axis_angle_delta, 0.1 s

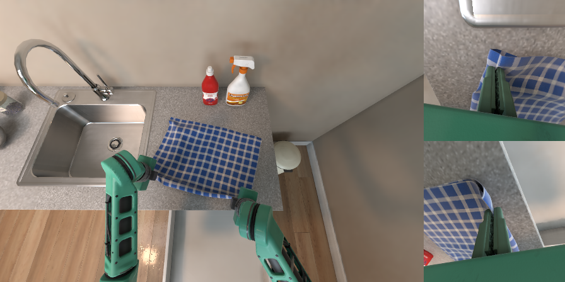R 265 -106 197, 23 0 -97, -94 26 -22, 2. L 358 238 192, 8 0 -100, 96 -26 8, 2. Base. Head 0 69. Camera 256 0 845, 36 0 -93, 0 -100 0

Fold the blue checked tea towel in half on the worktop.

right position: 2.1 -0.7 3.0; rotation: -0.01 1.00 -0.01 3.2; gripper: 0.5
left position: 2.2 -0.6 3.4; rotation: 0.01 -1.00 -0.01 2.8; gripper: 0.6
base: 0.0 0.0 0.0
